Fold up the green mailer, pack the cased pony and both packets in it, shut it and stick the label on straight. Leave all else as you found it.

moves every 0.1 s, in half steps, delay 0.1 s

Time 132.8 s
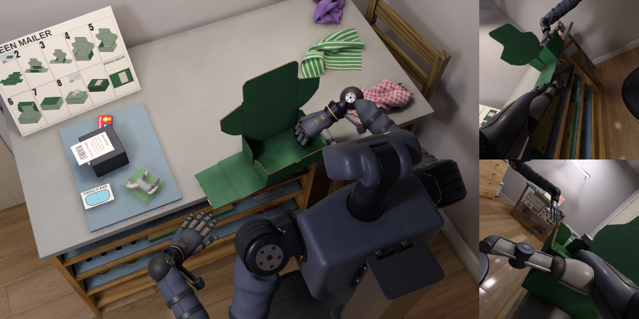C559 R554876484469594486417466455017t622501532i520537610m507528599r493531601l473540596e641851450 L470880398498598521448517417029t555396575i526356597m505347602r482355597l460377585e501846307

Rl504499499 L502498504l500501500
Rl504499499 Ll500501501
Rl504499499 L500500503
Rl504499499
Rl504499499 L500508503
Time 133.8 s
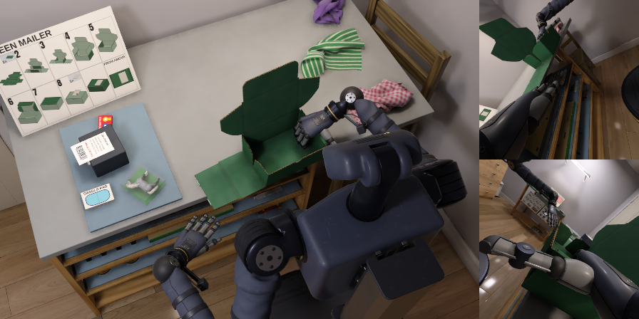C559 R554876484469594486417466455017t622501532i520537610m507528599r493531601l473540596e641851450 L473890401498598521448517416029t555396575i526356597m505347602r482355597l460377585e504848309

Rl504499499 L523492563500508497500
Rl504499499 L511458553499516492500
Rl504499499 L501438542499526486500m500501502
Rl504499499 L496442546496534486500
Rl504499499 L495454553495536491500
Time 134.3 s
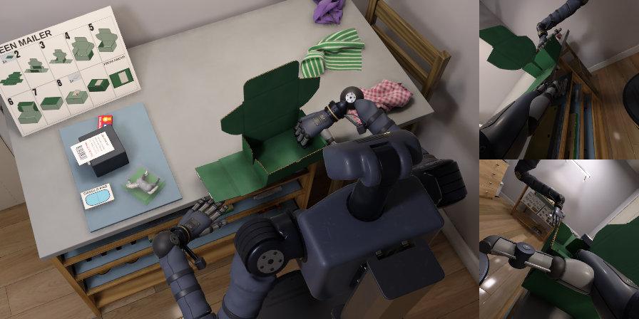C559 R554876484469594486417466455017t622501532i520537610m507529599r493531601l473540596e641851450 L476884413506598521440520423029t555396575i526356597m505347602r482355597l460377585e493853319

Rl504499499 L497460560495536493500m499498499e411498583
Rl504499499 L503458562494534495500m499498498e424498590
Rl504499499 L515452567495524496500m499498498
Rl504499499 L525452567497514497500m499499499
Rl504499499 L527460556m499498497
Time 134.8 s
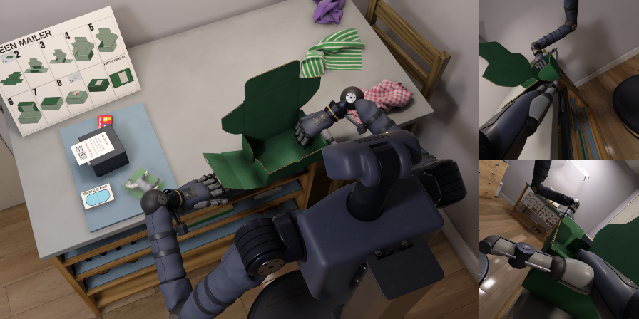C559 R554876485468594486417466455017t622501532i520537610m507529599r493531601l473540596e641851450 L478872427517598512420521443029t555396575i526356597m505348604r482355597l460377585e471852340

Rl504499499 L523470542
Rt500500499l504499499 L519480531
Rl504499499 L518486528m499497496
Rl504499499 L526484537m499497496
Rl504499499 L534480544
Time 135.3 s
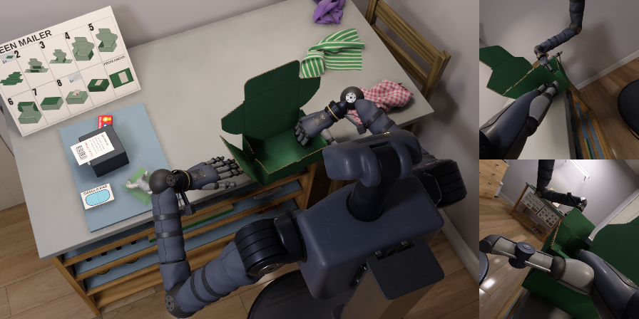C559 R554876484469594486417466455017t622501531i520537610m507529599r493531601l473540596e641851450 L484864439518598511419521445029t555396575i526356597m505347602r482355597l460377585e468852352

Rt500500501l504499499 L537480540m499498498
Rl504499499 L530486530m499499499
Rl504499499 L516494518
Rl504499499 Lm499499499
Rl504499499
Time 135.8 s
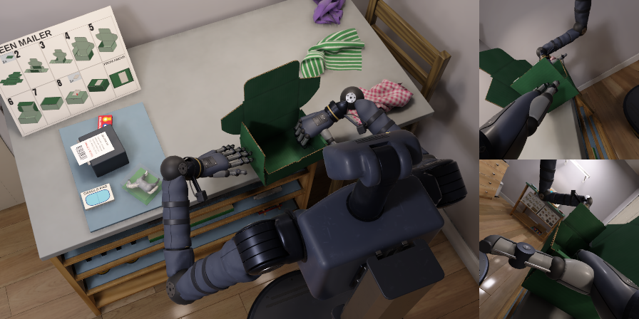C559 R554876484469594486417466455017t622501532i520537610m507529599r493531601l473540596e641851450 L491860446518598511419521445030t555396575i526356597m504347601r482355597l460377585e468853361

Rl504499499
Rl504499499 Lm500499499
Rl504499499
Rl504499499 L500502503
Rl504499499 Lm501499499
Rl504499499 L500502503
Rl504499499 Lm501500500
Rl504499499 Lm501500499
Rl504499499 Lm501500500
Rl504499499 Lt506504502i500503504m501501501
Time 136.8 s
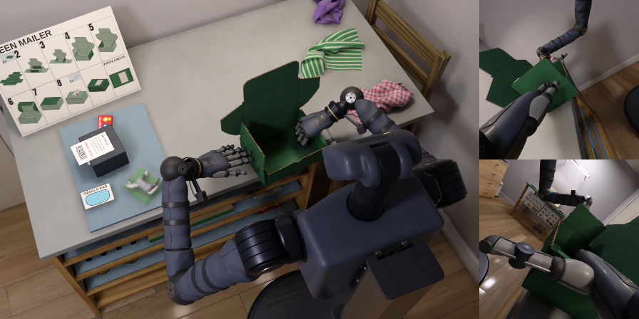C559 R554876484469594486417466455017t622501532i520537610m507528599r493531601l473540596e641851450 L491861446518598511419521445030t555396575i526356597m504346602r482355597l460377585e468853360

Rl504499499 Lt521523514i498509510m500507507r501503504l500501501
Rl504499499 Lt520552533i496524521m500520515r502512511l503504505
Rl504499499 Lt494579545i495532523m500532519r504527520l507510511
Rl504499499 Lt449590537m500537516r504529518l509513513
Rl504499499 Lt445566518m500525508r503517509l508513511
